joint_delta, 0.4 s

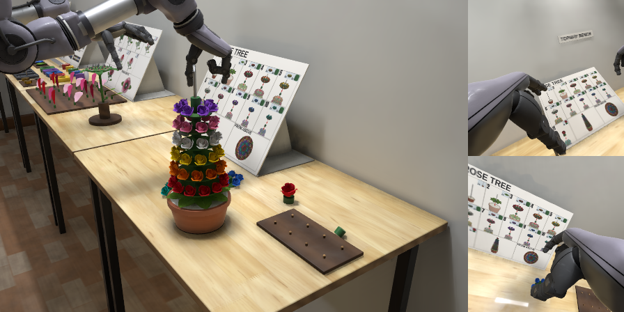R joints 5 -4 106 -2 -77 15, 502 -239 240, -2 19 -98, 97 -21 -6, 47, tips 15 4 124, 24 88 126, 5 44 74, -11 40 66, -27 38 59. L joints -15 -7 117 43 -41 -30, 462 115 257, 45 -49 -75, -82 11 -56, 96, tips 15 12 123, 26 -105 124, 5 -106 125, -16 -106 122, -40 -102 103. Torso joints 587. Base. Camera 6 -1092 468, 51 77 -39, 83 -55 0

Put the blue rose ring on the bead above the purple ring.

R484481407366597660501t500501500i500500500m500500499r500500499l500500499 L500501500500500500500t500500500i500500500m500500500
